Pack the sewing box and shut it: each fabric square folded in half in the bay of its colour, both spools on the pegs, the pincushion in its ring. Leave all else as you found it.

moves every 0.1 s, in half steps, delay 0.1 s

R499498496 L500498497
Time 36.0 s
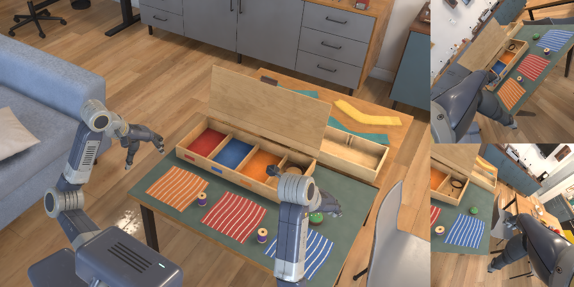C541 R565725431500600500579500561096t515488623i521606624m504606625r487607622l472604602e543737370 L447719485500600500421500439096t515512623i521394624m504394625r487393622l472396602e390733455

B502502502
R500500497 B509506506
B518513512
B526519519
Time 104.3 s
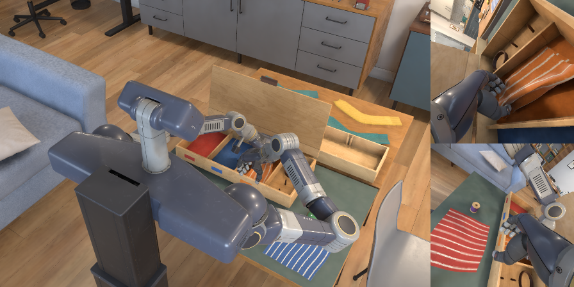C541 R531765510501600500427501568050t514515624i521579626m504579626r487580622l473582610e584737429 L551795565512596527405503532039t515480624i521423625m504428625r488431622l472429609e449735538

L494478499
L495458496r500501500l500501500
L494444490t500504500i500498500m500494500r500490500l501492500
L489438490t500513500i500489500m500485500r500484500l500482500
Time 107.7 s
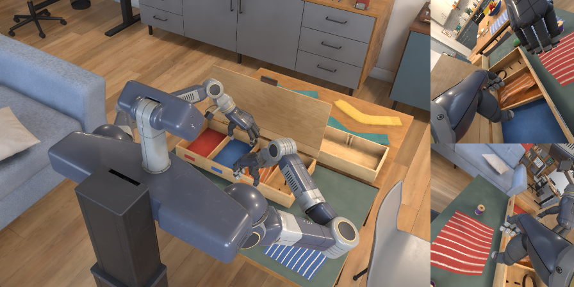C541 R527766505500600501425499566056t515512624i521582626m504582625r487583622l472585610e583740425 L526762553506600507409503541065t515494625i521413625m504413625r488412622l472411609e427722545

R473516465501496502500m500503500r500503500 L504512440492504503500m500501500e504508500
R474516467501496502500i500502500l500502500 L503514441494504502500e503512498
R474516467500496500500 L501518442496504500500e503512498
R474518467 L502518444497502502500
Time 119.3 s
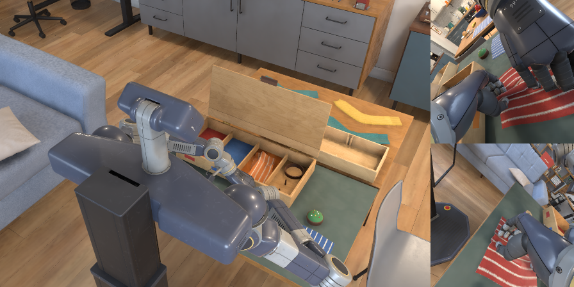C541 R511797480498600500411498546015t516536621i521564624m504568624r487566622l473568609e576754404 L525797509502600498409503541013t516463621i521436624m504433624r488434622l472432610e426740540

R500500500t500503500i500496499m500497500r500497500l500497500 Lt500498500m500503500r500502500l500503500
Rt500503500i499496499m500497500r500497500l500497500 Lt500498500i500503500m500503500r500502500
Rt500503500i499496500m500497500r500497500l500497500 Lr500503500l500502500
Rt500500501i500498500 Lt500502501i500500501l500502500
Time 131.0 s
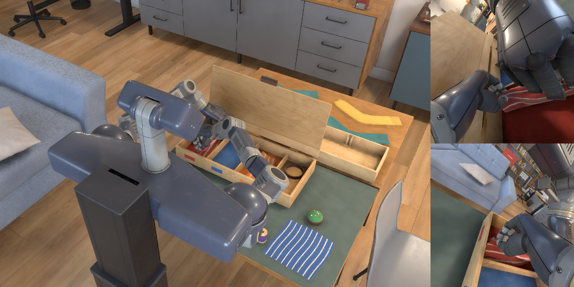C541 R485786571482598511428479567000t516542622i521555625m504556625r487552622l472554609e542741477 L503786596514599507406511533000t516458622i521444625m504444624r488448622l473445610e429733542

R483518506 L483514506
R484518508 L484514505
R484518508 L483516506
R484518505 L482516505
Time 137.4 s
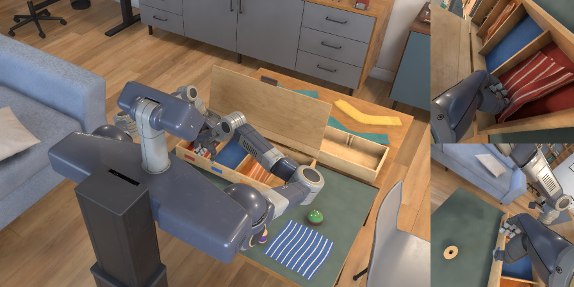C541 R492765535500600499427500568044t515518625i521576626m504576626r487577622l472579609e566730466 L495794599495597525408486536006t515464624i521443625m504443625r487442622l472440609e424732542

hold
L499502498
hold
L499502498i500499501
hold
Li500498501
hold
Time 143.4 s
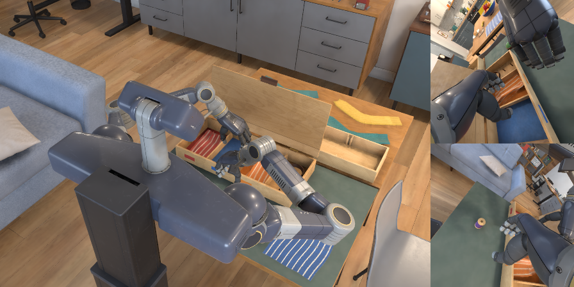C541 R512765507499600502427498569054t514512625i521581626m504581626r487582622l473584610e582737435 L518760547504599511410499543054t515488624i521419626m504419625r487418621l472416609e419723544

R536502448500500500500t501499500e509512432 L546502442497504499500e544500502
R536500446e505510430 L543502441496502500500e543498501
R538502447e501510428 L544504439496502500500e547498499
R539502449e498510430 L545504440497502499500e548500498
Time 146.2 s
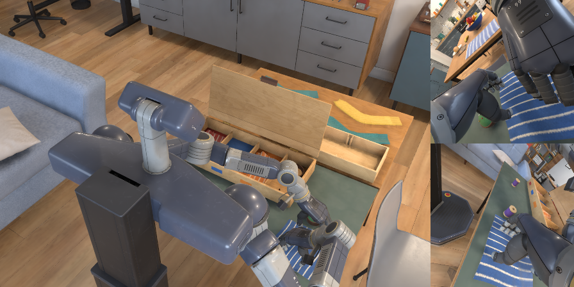C541 R562792447498600501427498569056t515511625i521582626m504582626r487582622l472585609e557740360 L582792472502600500414502551056t515489624i521418626m504418625r487418621l472415609e486732511

R497508499
hold
hold
hold
hold
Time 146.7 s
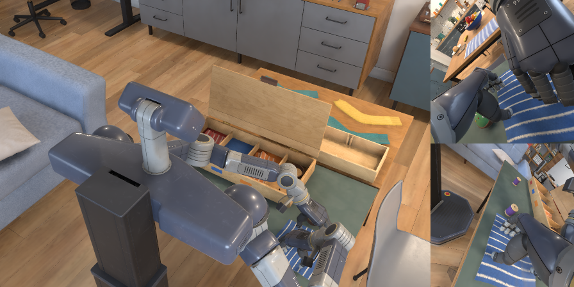C541 R563795447498600502428498569056t515511625i521582626m504582626r487582622l472585609e556741360 L582795472502600500414502551056t515489624i521418626m504418625r487418621l472415609e486733510

hold
R497498502 L496498500
L494498502
R496498500
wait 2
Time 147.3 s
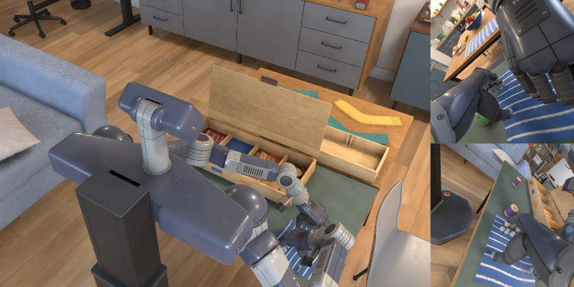C541 R562795447498600502428498569056t515511625i521582626m504582626r487582622l472585609e557741360 L581795472502600500414502551056t515489624i521418626m504418625r487418621l472415609e486734511

hold
R497504499 L499504498498502501500
R497512499 L501510494
R497512499 L501510494
R497506499 L500504496499500498500
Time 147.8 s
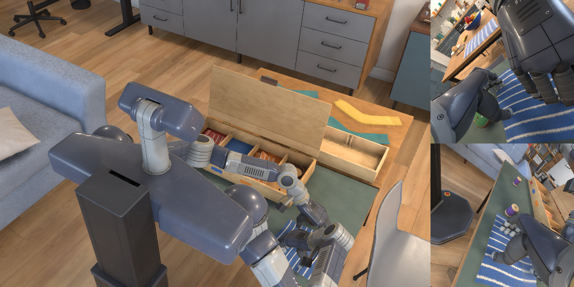C541 R562796447498600502428498569056t515511625i521582626m504582626r487582622l472585609e556742360 L582796472501600499414502552056t515489624i521418626m504418625r487418621l472415609e486734510

R497502499 L499502498
L497502499
hold
Lt501499501
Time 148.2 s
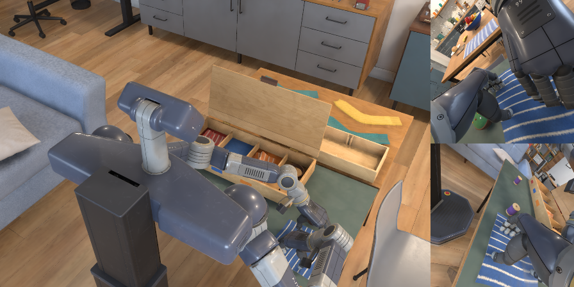C541 R562797447499600502428498569056t515511624i521582626m504582626r487582622l472585609e556742360 L582797471502600498414502552057t515490624i521418626m504418625r487418621l472415609e486735509

hold
Lt501498501
L497504499t501498500
hold
Rt500502500i500498500m500498500r500498500l500499500 Li500501500m500502500r500502500l500503500
R501502497t500504500r500494500l500493500 L499502498t501497500m500501500r500505500l500506500
R502502496t500510499i500495499m500497499 L501502497t501491499i499505499m500503499l500506500
R504502495t501516498i500492499m500496499r500495500l500495500 L502502496t501485498i499507499m500504499r500504500
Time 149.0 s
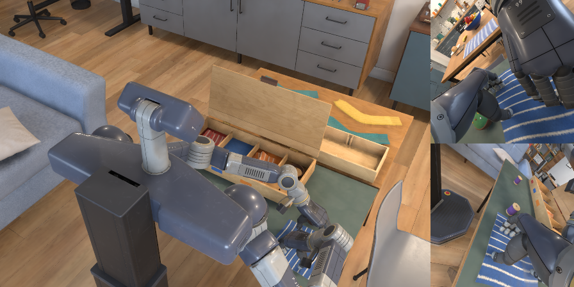C541 R562797447499600501428498569055t515512624i521581626m504581626r487581622l472584610e556742360 L582797471502600499414502552056t515489625i521418626m504419625r487419621l472417609e487735509

R505502497t501515498i500493499m500495499r500497500l500497500 L504502495t501483498i500507499l500502500
R505500497t501514498i500494499m500495499r500496500l500496500 L504500495t501485499i500506500m500505500r500504500l500503500
R504500495t499497501i500501501m500500501r500498500l500499500 L506500494t501488499i500506500m500505500r500505500l500505500
R506500494t499498502i500497501m500496501r500496500l500496500 L506500494t501491499i500506500m500506500r500506500l501506500
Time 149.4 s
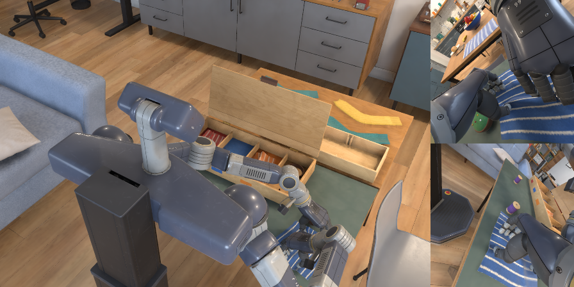C541 R564797446499600501428498569036t516524623i521573625m504576625r487575622l472577610e556742360 L583797471501600499414502552039t515478623i521426625m504423624r487424621l472422609e488735507

R507500493t499496502i500498501 L504500495t500492498i500506499m500506500r500506500l501506500
Rm500495500 L502500496t500493499i500506499m500506500r500506500l500506500
Rt499500500i500497499m500499499r500495500l501495500 Lt500495499i500505499m500505500r500505500l500505500
Rt500505499i500495499m500498499r500495500l501495500 Lm500504500r500504500l500504500
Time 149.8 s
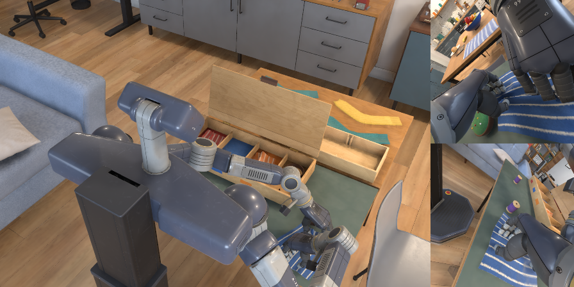C541 R565797445498600502427497569028t516529624i521570626m504572625r487571622l472573610e556742360 L585797470502600498414502552020t516467622i521434624m504430624r487432621l473430609e489735506

Ri500495499 Lt500500501i500501500r500504500l500504500
Rt499502500i500498500r500498500e508484497 Lt499504501i500500501
Rt499500500r500498500l500499500 Li500499501r500503500l500503500
Rt499499500l500498500 Lt499504501
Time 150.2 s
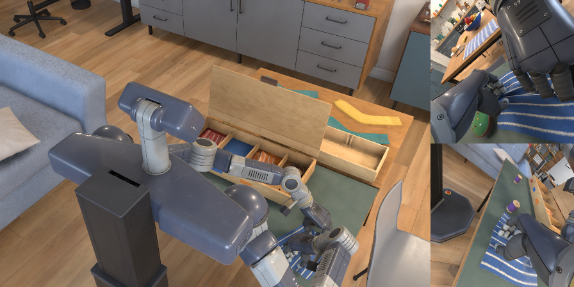C541 R565797445498600502428498569022t516531623i521566625m504570624r487566622l473568610e556741359 L585797470502600498414502552016t516466622i521436624m504433625r487437621l472435609e489735506

hold
Rt499498501m500500501 Lt500503501l500501500
Rt499498501
R497496499i500501501 Lt500504501i500499501r500501500
R494488502r500499500 Lm500500501
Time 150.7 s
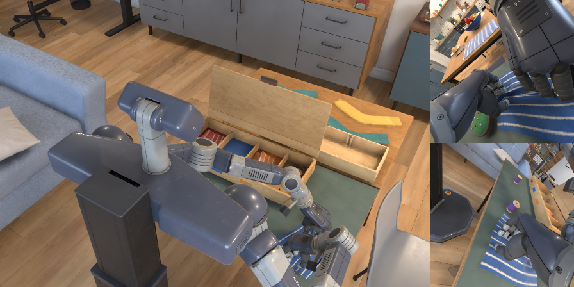C541 R565797445498600502428498569023t516530624i521566625m504570625r487564622l473566610e557740359 L585797470502600498414502552018t515468623i521436625m504434624r487439621l472437609e489734506

R489482505t500497500i500501500r500501500l500501500
R485480507t500498500m500499500l500502500 Lm500501500l500501500
R485482507t500490501i500508500m500505500r500511500l500511500 Lt500502501m500501500r500501500
R488486508500502500500t500490500i500510500m500507500r500511500l500510500
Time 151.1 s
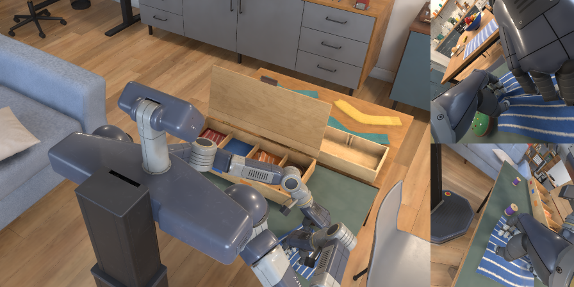C541 R563794446498600502428498569027t515527624i521567625m504570625r487565622l473568610e557739359 L585797470502600498414503552019t515470623i521436625m504435625r487440621l472438609e489734506

R492492505t500491500m500507500r500511500l500510499
Rt500490500i500509500m500508500r500510500l500510499 Lm500501500l500501500
R496498500m500506500l500507500 Lt500501500i500501500r500501500
hold
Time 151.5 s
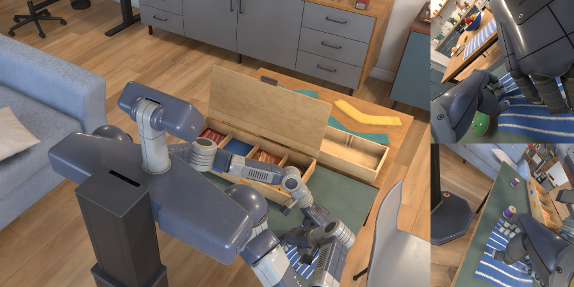C541 R562792447498600502428498570047t515516624i521578625m504578626r487578622l473580609e557739359 L585797470502600498414502552019t515470624i521436625m504435625r487440621l472438609e489734506

Rl500502500
Rl500501500
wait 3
L494502502t500502501i500499500r500499501l500499500
L491504504m500499500r500496501l500497500
L489504505t500510501i500491500m500491500r500487500l500487500
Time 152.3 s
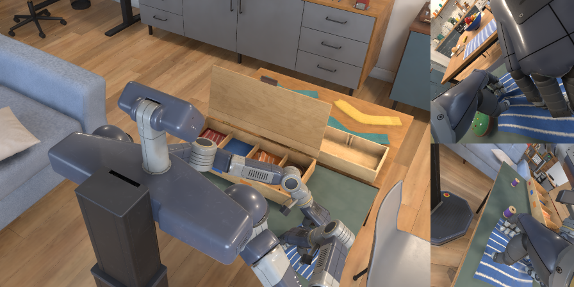C541 R562792447498600502428498570056t515511625i521582625m504582625r487582622l472585609e557739359 L585797470502600498414503552018t515469624i521436625m504436625r487441621l472439609e488734506

L489504505t499508501i500494500m500493500r500493500l500494500
L488504508t499513501i500492500m500492500r500490500l501489500
L488504508t499512501i500497500m500497500l501496500
L489504505t500518501i500494500m500494500r500491500l500491500
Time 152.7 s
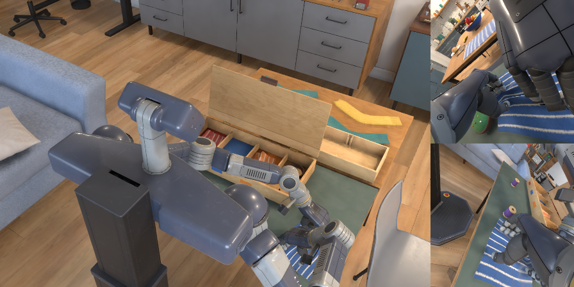C541 R562792447498600502428498570056t515511625i521582625m504582625r487582622l472585609e557739359 L583797471502600498414503552028t515472624i521428626m504428625r487431622l472429609e487735508

L491504504t500518500i500496500m500496500l500494500
Lt500517500
Lt500513500
Lt500510500
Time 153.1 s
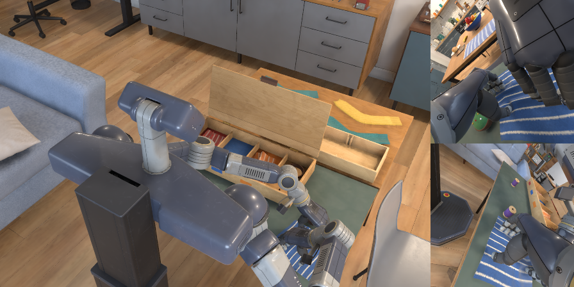C541 R562792447498600502428498570056t515511625i521582625m504582625r487582622l472585609e557739359 L583797471502600498414503552045t515483624i521423626m504423625r487423622l472421609e487735509

hold
Lt501506500
Lt501501501i500502500r500503500l500503500
Lt501491500i500505499m500502499r500506500l500506500
L494502502497500495500t501483499i500508499m500504499
